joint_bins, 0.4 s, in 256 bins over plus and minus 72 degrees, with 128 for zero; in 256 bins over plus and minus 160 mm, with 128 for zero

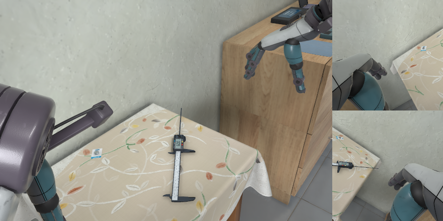R joints 44 119 -24 125 80 -31 42, 596 -492 895, 0 0 -100, 100 0 0, 119, tips 21 -13 152, 30 130 154, 6 130 155. L joints 85 32 -33 128 37 -115 49, 680 126 915, 0 0 -100, -100 0 0, 119, tips 21 14 152, 30 -130 154, 6 -130 154. Torso joints 280. Camera 340 172 1261, 59 -58 -56, -73 -67 -8

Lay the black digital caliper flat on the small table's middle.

123 125 134 127 127 127 126 239 128 134 129 128 122 129 128 122 128 128 128 128 128 128 128 128 255 128 128 128 128 128 128 128 128 128 128
